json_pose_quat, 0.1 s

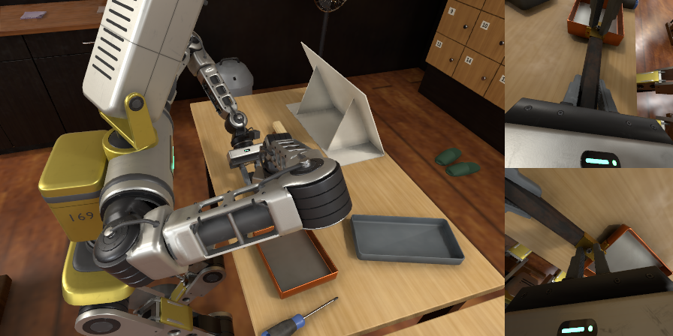R 345 12 65, 0 1 -100, 90 -44 0, 18. L 320 133 35, 16 -80 -57, -98 -20 0, 29. Base. Camera 177 -550 732, 14 73 -67, 98 -18 1
{"right": {"position": [0.345, 0.012, 0.065], "rotation": [0.003, -0.849, -0.528, 0.000], "gripper": 0.018}, "left": {"position": [0.320, 0.133, 0.035], "rotation": [0.293, 0.685, -0.562, 0.358], "gripper": 0.029}, "base": [0.000, 0.000, 0.000]}

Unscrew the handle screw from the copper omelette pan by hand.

{"right": {"rotation": [0.003, -0.880, -0.475, 0.000]}, "left": {"gripper": 0.000}}
